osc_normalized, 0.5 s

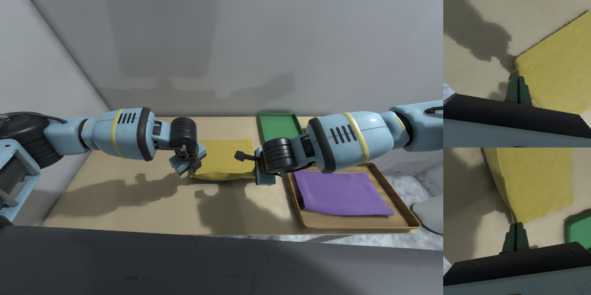R 446 -109 76, 31 7 -95, 95 1 31, 3. L 443 129 75, 6 6 -100, 74 -67 0, 2. Base. Head 3 52. Camera 172 4 563, 62 3 -78, 5 -100 0

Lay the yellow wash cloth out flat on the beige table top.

[-0.257, -0.013, -0.222, -0.010, -0.038, -0.016, 0.93, -0.250, -0.024, -0.235, -0.015, 0.011, 0.000, 0.95, 0.000, 0.000, 0.000, 0.000, 0.000]
